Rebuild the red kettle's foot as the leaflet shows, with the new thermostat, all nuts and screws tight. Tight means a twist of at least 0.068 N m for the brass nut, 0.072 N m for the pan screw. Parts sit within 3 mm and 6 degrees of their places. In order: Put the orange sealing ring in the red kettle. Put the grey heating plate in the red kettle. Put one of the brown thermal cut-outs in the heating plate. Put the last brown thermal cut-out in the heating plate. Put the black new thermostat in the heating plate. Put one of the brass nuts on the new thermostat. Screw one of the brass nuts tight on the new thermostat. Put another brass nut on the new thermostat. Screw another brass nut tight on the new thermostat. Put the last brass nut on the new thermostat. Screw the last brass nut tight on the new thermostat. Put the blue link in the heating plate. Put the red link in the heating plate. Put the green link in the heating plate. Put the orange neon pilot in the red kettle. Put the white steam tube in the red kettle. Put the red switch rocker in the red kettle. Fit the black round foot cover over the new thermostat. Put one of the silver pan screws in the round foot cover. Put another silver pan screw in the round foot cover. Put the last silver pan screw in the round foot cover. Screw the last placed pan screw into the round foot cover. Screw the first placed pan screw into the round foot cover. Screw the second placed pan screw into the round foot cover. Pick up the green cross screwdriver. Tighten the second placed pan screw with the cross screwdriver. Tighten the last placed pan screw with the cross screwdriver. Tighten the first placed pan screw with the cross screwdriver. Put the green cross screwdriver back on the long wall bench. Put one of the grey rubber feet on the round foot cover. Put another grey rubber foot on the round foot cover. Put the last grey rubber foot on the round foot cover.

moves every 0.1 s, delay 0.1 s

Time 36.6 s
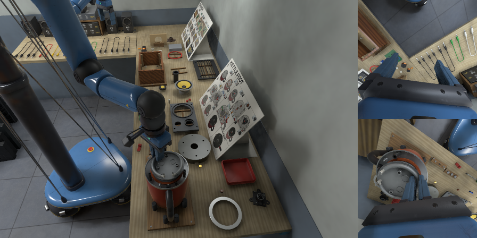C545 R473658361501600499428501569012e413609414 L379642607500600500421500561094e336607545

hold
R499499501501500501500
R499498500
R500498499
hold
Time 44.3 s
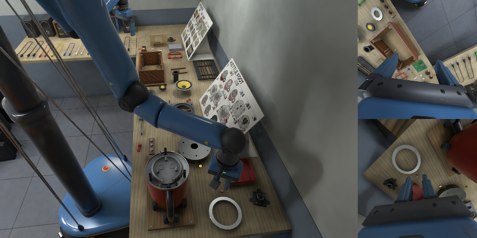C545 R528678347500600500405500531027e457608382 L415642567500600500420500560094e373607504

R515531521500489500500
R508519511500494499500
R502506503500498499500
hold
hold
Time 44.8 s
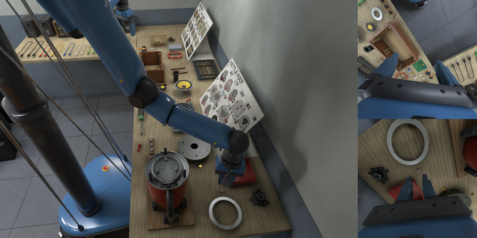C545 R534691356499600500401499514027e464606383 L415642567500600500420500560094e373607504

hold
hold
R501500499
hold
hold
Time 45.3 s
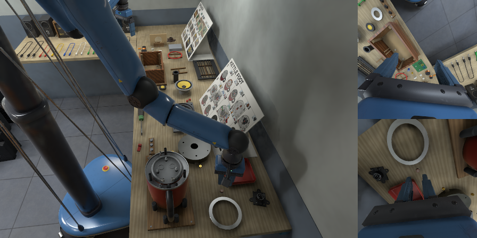C545 R534691356500600500401500514027e463606382 L415642567500600500420500560094e373607504

hold
hold
R500504500e500505500 L500505500e500505500
R500513500e500514500 L500513500e500514500
R500520500e500520500 L500520500e500520500
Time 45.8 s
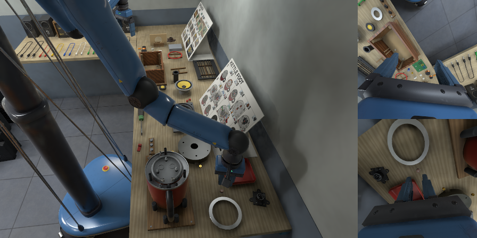C545 R534692356500600500401500514027e464607382 L415643567500600500420500560094e373608504

R500520500e500521500 L500520500e500521500
R500516500e499518500 L500516500e500518500
R500509500e499511500 L500509500e500510500
hold
hold
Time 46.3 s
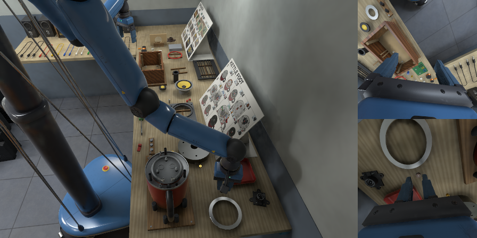C545 R534701356500600500401500514027e463616382 L415652567500600500420500560094e373617504

hold
hold
R499512499
R498522498
R499521499
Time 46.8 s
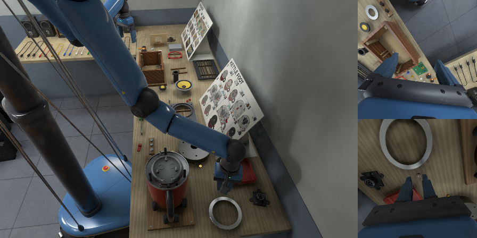C545 R534703355500600500401500514027e464616382 L415652567500600500420500560094e373617504

R500514500
R499507500
hold
hold
R500499500500500500473
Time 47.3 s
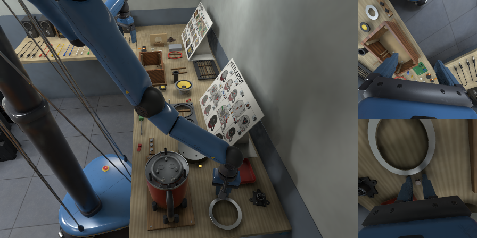C545 R534710355500600500401500514027e468614381 L415652567500600500420500560094e373617504

R500500500
hold
hold
hold
hold
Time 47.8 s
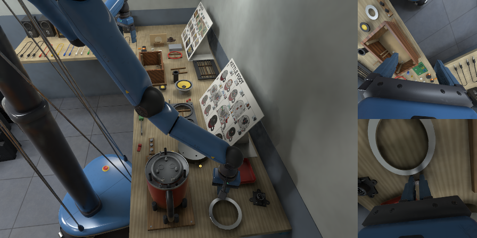C545 R534710355500600500401500514014e468614381 L415652567500600500420500560094e373617504

hold
hold
R500497500 L500497500
R500491500e499492500 L500491500e500492500
R500486500e501484499 L500486500e500485500
R500486500e501483499 L499486500e499484499
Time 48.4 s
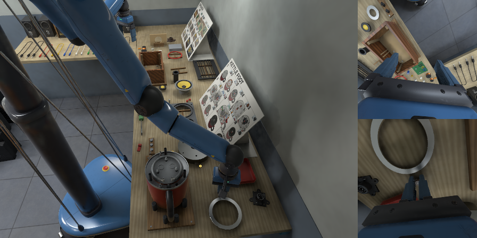C545 R534707355500600500401500514013e467613381 L415649567500600500420500560094e373616504

R499492500e500491500 L499492499e499491499
hold
hold
hold
hold
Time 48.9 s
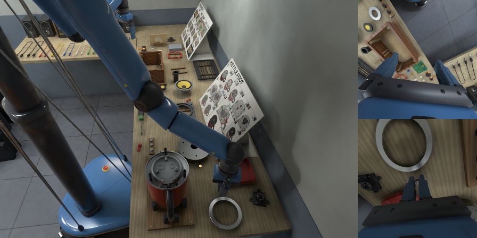C545 R534704355500600500401500514013e468608381 L415646567500600500420500560094e373612504

R498481495500507500500
R496463488500516500500
R491458478501528500500
R488460470501539500500 L499500500
R488461466500544500500
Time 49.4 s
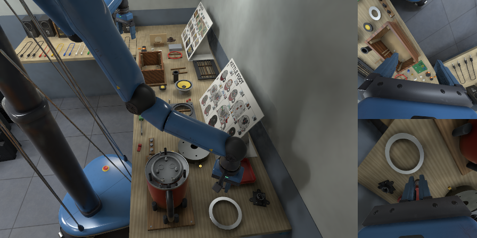C545 R531689348501600500411500545013e461611381 L415646567500600500420500560094e373612504

R488461465500545501500
R488461465500545501500
R488460466500545501500
R488460466501545501500
R488460466500545500500
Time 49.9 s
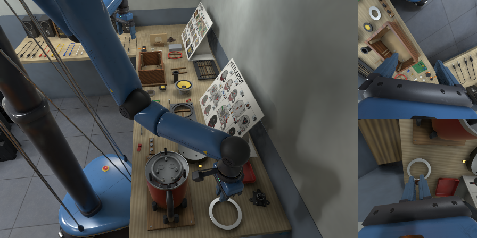C545 R525668330500600500475500597013e458611376 L415646567500600500420500560094e373612504

R488460466500545500500
R488464469500541501500
R493478480500525501500
R498493493
R500499500500501500500
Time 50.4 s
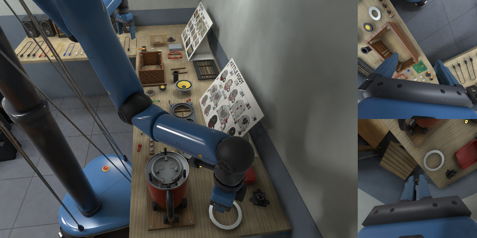C545 R519651315500600500540500592013e460608367 L415646567500600500420500560094e373612504

hold
hold
B500506500
B501518500
B502531499
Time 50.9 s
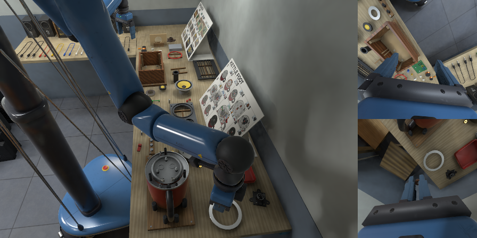C545 R519651316500600500540500592013e460608368 L414646568500600500420500560094e372612505

B503541499
B503549500
B504554500
B504556499
B503556499
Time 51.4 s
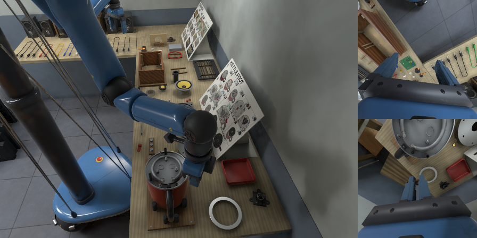C545 R501650336500600500540500592013e445608385 L397646589500600500420500560094e357612522

B503552499
B503545499
B502536500
B501525500
B501513500
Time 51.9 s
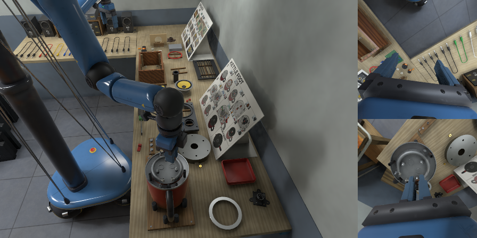C545 R484650355501600500540500591013e427608405 L381647608500600500420500560094e340612543

hold
hold
hold
hold
hold
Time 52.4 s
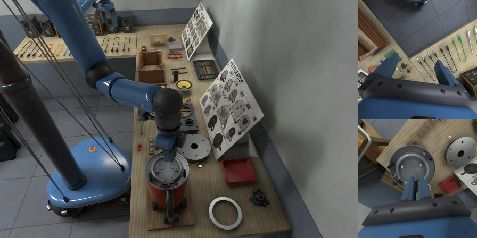C545 R484651355500600500540500591013e425608408 L381646608500600500420500560094e338612545

R497498503
R498505503
R499512502
R500510501
hold
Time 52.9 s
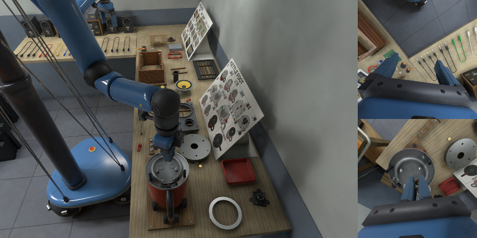C545 R483654357500600500540500591013e424608409 L380646609500600500420500560094e338612546

R500500500
hold
hold
hold
hold
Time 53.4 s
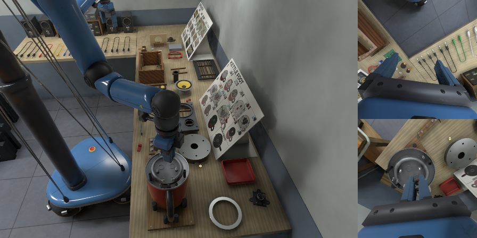C545 R483654357500600500540500591013e424609409 L381646608500600500420500560094e338612545

hold
hold
R499499500
hold
hold
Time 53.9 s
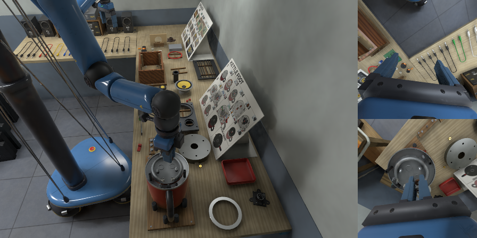C545 R483654357500600500540500591013e424609409 L381646608500600500420500560094e338612545

R501500499
R502502498
R502503497
R501504498
R500504500
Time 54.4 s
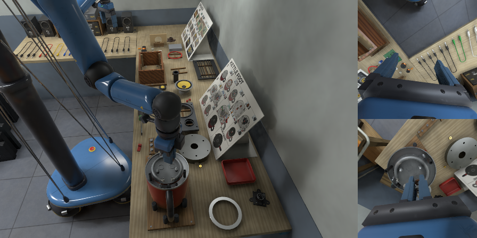C545 R484655356500600500540500591013e424608409 L381646608500600500420500560094e338612545

R499505501
R500505500
R500505500
R500504500
R500505500
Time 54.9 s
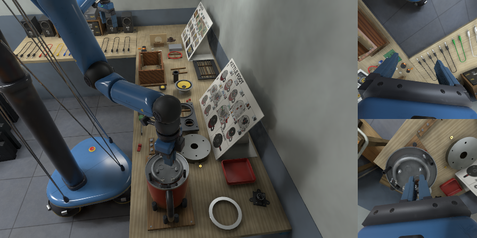C545 R484658356500600500540500591013e424608409 L381646608500600500420500560094e338612545

R500505500
R500505500
R500505500
R500504500
R500504500
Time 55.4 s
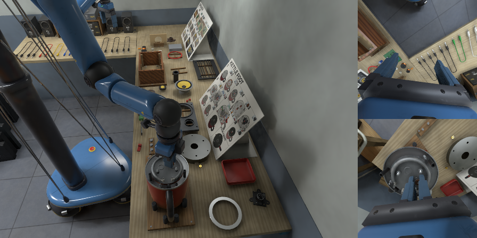C545 R484661356500600500540500591013e424608409 L381646608500600500420500560094e338612545

R500505500
R499504500
hold
R499501500
hold
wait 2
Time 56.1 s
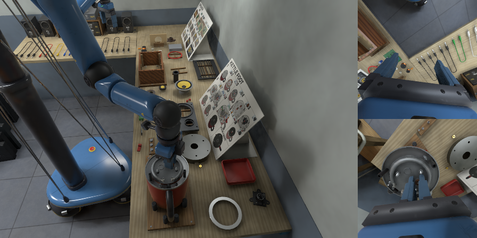C545 R484662356500600500540500591013e424609409 L381646608500600500420500560094e338612545

R500501500
hold
R499501501
hold
hold
R498501500
R499501500
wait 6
R499501500500500500515
R499501500500500500505
hold
hold
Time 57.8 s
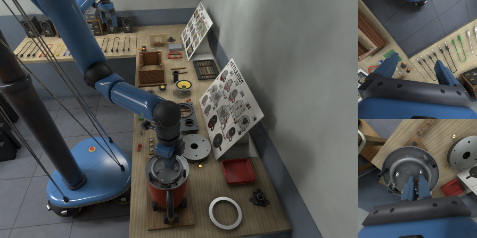C545 R484662356501600500540500592013e424609409 L381646608500600500420500560094e338612545

hold
hold
hold
hold
R500494500
R500485500
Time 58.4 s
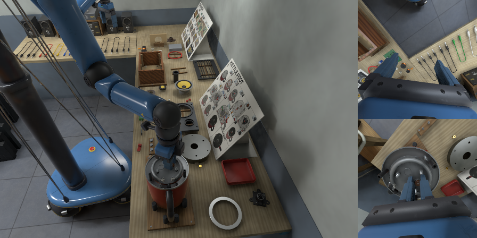C545 R484663356500600500540500591018e424609409 L381646608500600500420500560094e338612545

R500480500
R500478500
R500483500
R500492500
hold
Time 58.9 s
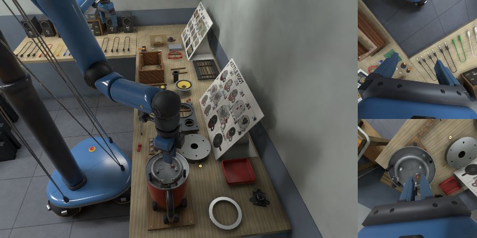C545 R484653356501600500540500591018e424608409 L381646608500600500420500560094e338612545

hold
hold
hold
R500500499
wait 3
R497497521500488501509
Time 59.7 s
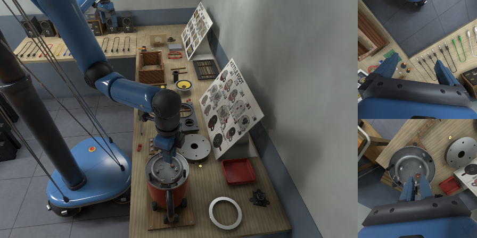C545 R484653356500600500540500591018e425608408 L381646608500600500420500560094e338612545

R495494543500476501500
R494495551500472500500
R493499550500471500500
R493505549501472500500
R494512547501474500500
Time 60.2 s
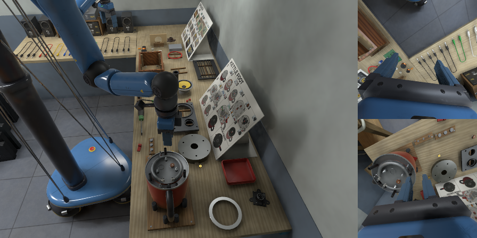C545 R482651376500600499501501600027e418614420 L381646608500600500420500560094e338612545

R494520544500475500500
R495526543500476500500
R495528543501476500500
R494528542501476500500
R494529542500477500500
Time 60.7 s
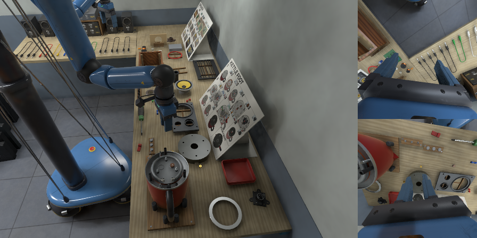C545 R479663401500600500454500589027e406618432 L381646608500600500420500560094e338612545

R495529542500477500500
R495528542501476500500
R494528542501476500500
R494528542501476500500
R495529542501476500500
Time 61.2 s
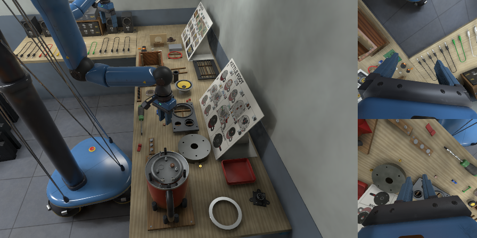C545 R476679425499600500420500559027e397619437 L381646608500600500420500560094e338612545

R495530542501477499500
R495531540501478499500
R496532532500482500500
R498530524500487500500
R499518513501493500500
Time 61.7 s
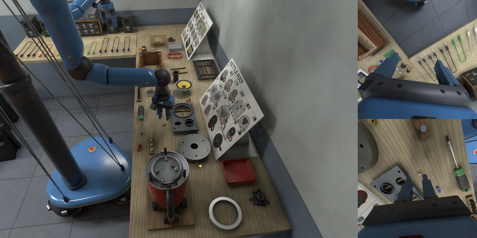C545 R473696446499600499402500521027e396619438 L381646608500600500420500560094e338612545

R500505504
hold
hold
R499511500
R499523501
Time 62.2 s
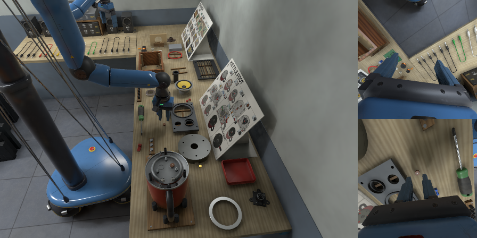C545 R473701450499600500401499515027e397619438 L381646608500600500420500560094e338612545

R500521501500500499500
R500514500
R500507500
hold
hold
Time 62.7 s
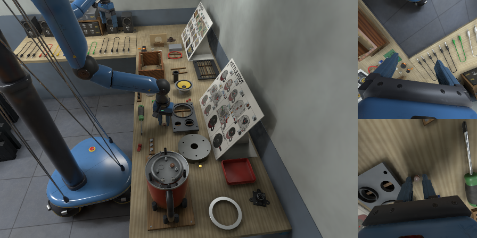C545 R472710450500600500401500515027e400619439 L381646608500600500420500560094e338612545

R500499500500500500473
hold
hold
hold
hold
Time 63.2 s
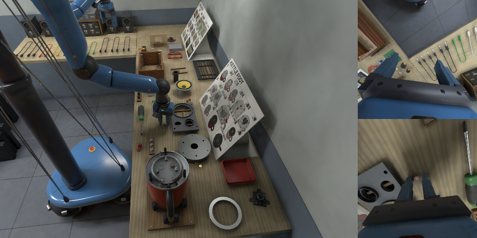C545 R472710450500600500401500515020e400619439 L381646608500600500420500560094e338612545

hold
hold
hold
R500483495500501500500
R501467488500503500500
R501463476500506500500
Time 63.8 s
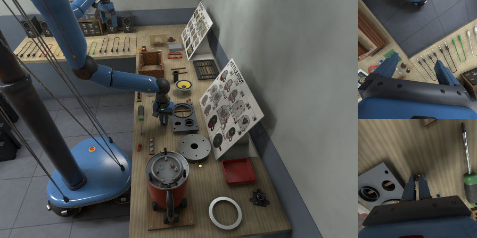C545 R473707449500600500401500516013e398619438 L381646608500600500420500560094e338612545

R501466466500508501500
R501467462500508501500
R502468461499509500500
R502469459499510500500
R502470459500509501500
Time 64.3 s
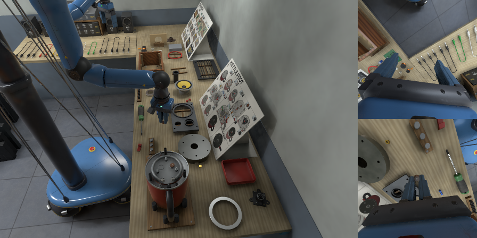C545 R473688432501600501404500530013e394619437 L381646608500600500420500560094e338612545

R503470458500509501500
R503470458499510500500
R502470458499510500500
R502471458499510501500
R502471458499510501500
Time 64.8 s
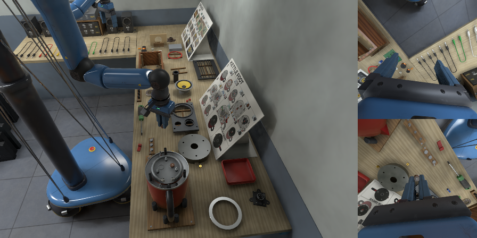C545 R475671409501600501411500546013e399619435 L381646608500600500420500560094e338612545

R502470459500509500500
R502471460500509500500
R502473459499510501500
R502480457499510501500
R503487455500510500500
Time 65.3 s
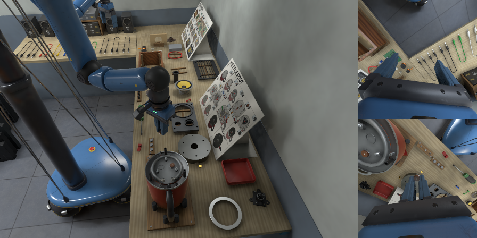C545 R476655386500600500422500562013e410617427 L381646608500600500420500560094e338612545

R503494453500511500500
R503499452500512500500
R502505455499511500500
R502509461499509500500
R501506477499505500500
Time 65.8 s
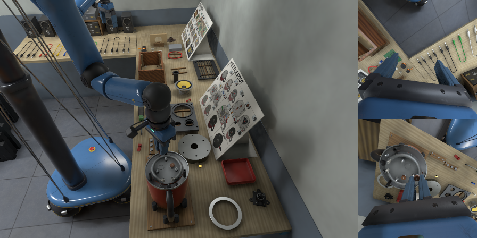C545 R477653361500600501436499577013e419611413 L381646608500600500420500560094e338612545

hold
hold
hold
hold
hold
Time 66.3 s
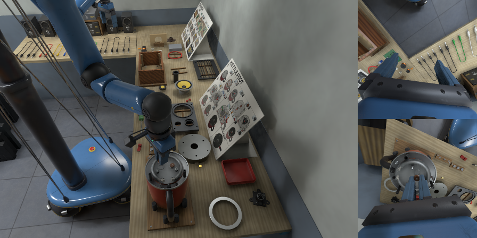C545 R477654355500600500440500580013e421610410 L381646608500600500420500560094e338612545

R500502499
R500504500
R500505501
R500505501
R499505500
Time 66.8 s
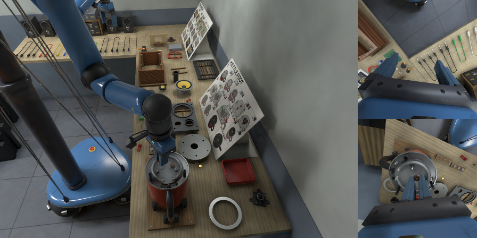C545 R477656355500600500440500580013e421610410 L381646608500600500420500560094e338612545

R499505500
R500505500
R500505500
R500505500
R500506500
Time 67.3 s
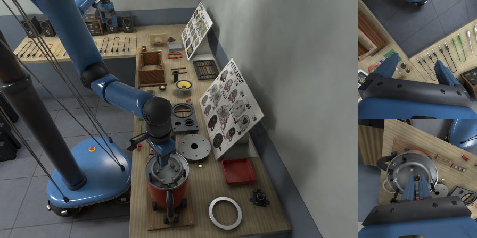C545 R477659355500600500440500580013e420610410 L381646608500600500420500560094e338612545

R500506500
R500505500
R500505500
R499505500
R499504500
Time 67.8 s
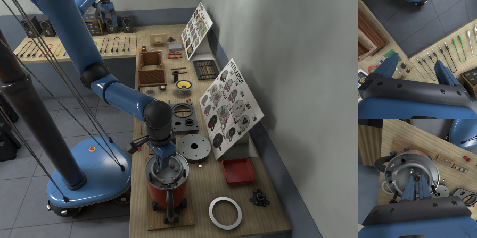C545 R477662355500600500440500580013e420610410 L381646608500600500420500560094e338612545

hold
hold
R500500500500500500515
R500500500500500500505
hold
hold
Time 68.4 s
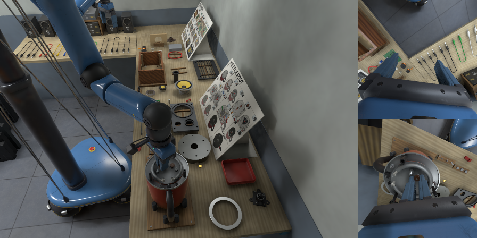C545 R477663355500600500440500580015e420611410 L381646608500600500420500560094e338612545

R500500500
hold
R500498500
R500490500
R500482500
R500478500
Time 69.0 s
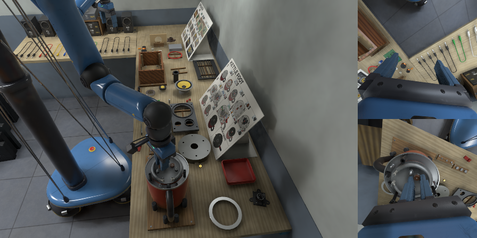C545 R477661355500600500440500580018e420610410 L381646608500600500420500560094e338612545

R499479500
R499487500
hold
hold
hold
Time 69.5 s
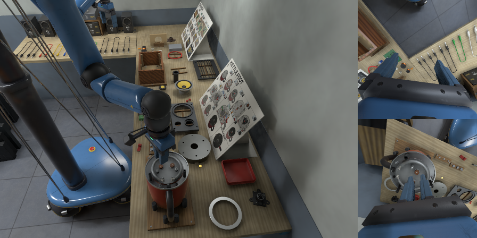C545 R477653355500600500440500580018e421610410 L381646608500600500420500560094e338612545

R500498500
R500496500
hold
hold
hold
B500497501
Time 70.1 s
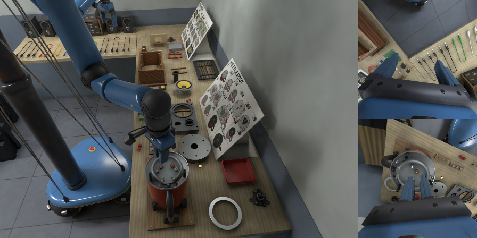C545 R477652355500600500440500580018e421610410 L381646608500600500420500560094e338612545

B499491503
B498483506
B498475509
B497468512
B497462514
